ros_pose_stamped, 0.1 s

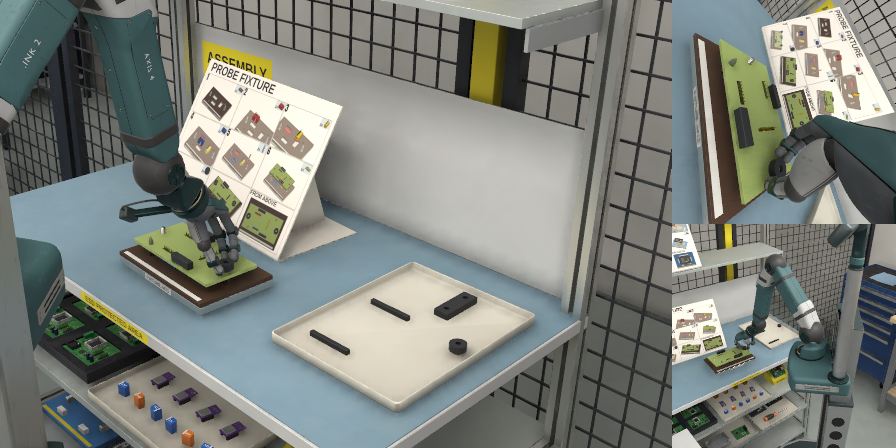R 424 -271 915, -7 -29 -95, 97 -26 1, 31, tips 15 23 124, 23 69 125, 7 70 125. Base. Camera -905 -449 1608, 91 -1 -42, 0 -100 1
pose: {position: {x: 0.4240, y: -0.2713, z: 0.9153}, orientation: {x: 0.785, y: 0.601, z: -0.118, w: 0.095}}
gripper: {position: 0.0311}
thumb: {thumb_x: 0.0151, thumb_y: 0.0233, thumb_z: 0.1244}
index: {index_x: 0.0233, index_y: 0.0692, index_z: 0.1254}
middle: {middle_x: 0.0069, middle_y: 0.0695, middle_z: 0.1254}
base: {forward: 0.0000, left: 0.0000, turn_left: 0.000}

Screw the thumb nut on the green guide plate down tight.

pose: {position: {x: 0.4241, y: -0.2711, z: 0.9131}, orientation: {x: 0.779, y: 0.607, z: -0.123, w: 0.098}}
thumb: {thumb_x: 0.0152, thumb_y: 0.0234, thumb_z: 0.1244}
index: {index_x: 0.0245, index_y: 0.0704, index_z: 0.1258}
middle: {middle_x: 0.0068, middle_y: 0.0696, middle_z: 0.1253}
base: {forward: 0.0001, left: 0.0000, turn_left: 0.001}
